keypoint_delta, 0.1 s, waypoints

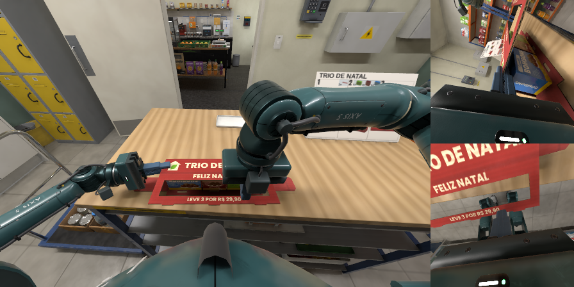R 69 299 169, 0 100 0, 100 0 1, 0. L -149 344 283, 98 2 21, 0 99 -10, 2. Base. Head 0 41. Camera 447, 0 66 75, 100 0 0

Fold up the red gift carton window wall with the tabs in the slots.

R500515498 L500501500500496501500505500 B500500500 E499500
